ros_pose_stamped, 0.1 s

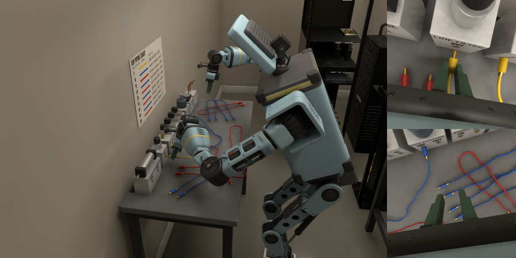R 500 -435 188, 17 0 -99, 1 -100 0, 28. L 579 89 48, 42 1 -91, 2 -100 0, 13. Base. Camera 148 1340 916, 22 -85 -48, -97 -23 -4
right_pose: {position: {x: 0.4997, y: -0.4350, z: 0.1880}, orientation: {x: -0.996, y: -0.005, z: -0.086, w: 0.000}}
right_gripper: {position: 0.0285}
left_pose: {position: {x: 0.5794, y: 0.0891, z: 0.0482}, orientation: {x: -0.977, y: -0.008, z: -0.212, w: 0.003}}
left_gripper: {position: 0.0133}
base: {forward: 0.0000, left: 0.0000, turn_left: 0.000}

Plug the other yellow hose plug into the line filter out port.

right_pose: {position: {x: 0.4996, y: -0.4351, z: 0.1880}, orientation: {x: -0.996, y: -0.005, z: -0.086, w: 0.000}}
left_pose: {position: {x: 0.5854, y: 0.0901, z: 0.0492}, orientation: {x: -0.977, y: -0.007, z: -0.213, w: 0.003}}
left_gripper: {position: 0.0000}
base: {forward: -0.0001, left: 0.0000, turn_left: 0.000}
